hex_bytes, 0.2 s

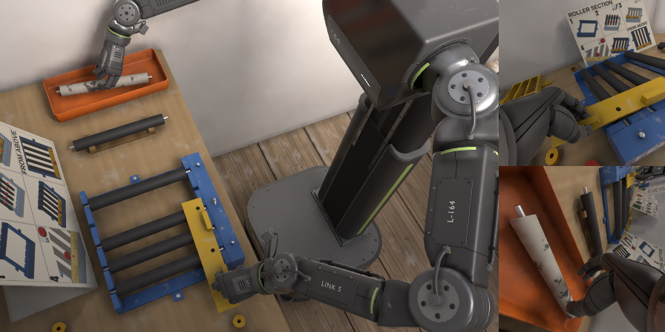R -332 1037 832, -66 75 5, 22 25 -94, 45, tips 12 11 105, 21 71 106, 5 67 105, -8 34 55, -18 33 50. L 20 1021 285, -17 91 37, 91 0 41, 7, tips 13 -28 104, 20 -47 106, 5 -49 105, -8 -36 47, -19 -35 42. Base. Camera 1905, 6 88 48, 100 -7 0

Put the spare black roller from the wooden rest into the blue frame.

7C59FB74D6F77F57FC76B8008008008008008008008008008008008007FC7F380E800800800800800800FFF800800800800800800800800800800800800800800800800800800
